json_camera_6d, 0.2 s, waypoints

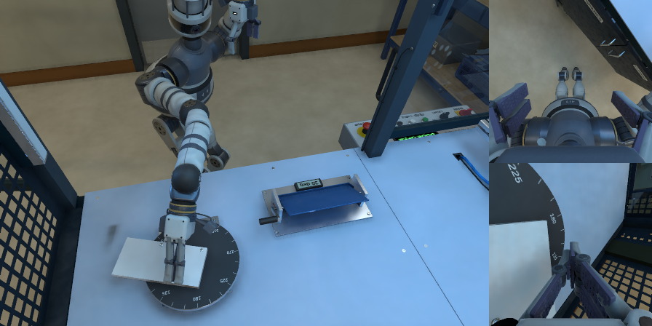R -165 265 755, -12 99 1, -10 0 -99, 0. L -6 -398 1080, 0 67 75, -54 63 -56, 120. Camera 850, 0 -66 -75
{"right": {"position": [-0.165, 0.265, 0.755], "rotation": [0.987, 0.123, -0.104, -0.105, 0.000, -0.994], "gripper": 0.000}, "left": {"position": [-0.006, -0.398, 1.080], "rotation": [0.842, 0.402, -0.359, -0.539, 0.629, -0.560], "gripper": 0.120}}

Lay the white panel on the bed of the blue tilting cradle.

{"right": {"position": [-0.222, 0.269, 0.754], "rotation": [0.990, 0.112, -0.090, -0.099, 0.080, -0.992], "gripper": 0.000}, "left": {"position": [-0.006, -0.398, 1.080], "rotation": [0.842, 0.401, -0.360, -0.539, 0.630, -0.560], "gripper": 0.120}}
